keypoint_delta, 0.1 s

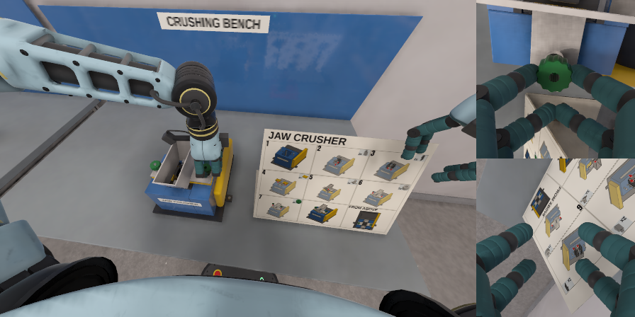R 355 235 174, 1 100 0, -42 0 91, 36, tips 19 -26 131, 19 26 131, -19 26 131, -19 -26 131. L -70 357 241, 0 100 0, 2 0 100, 21, tips 19 18 131, 19 -20 131, -19 -5 127, -19 6 126. Camera 549, 0 80 61, 100 0 0

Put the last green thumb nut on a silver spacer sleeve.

R500500500503500496499500504t500500501i500500500m500500500r500501500 L500503500500501485500501515t500486495i500525490m500509495r500491496
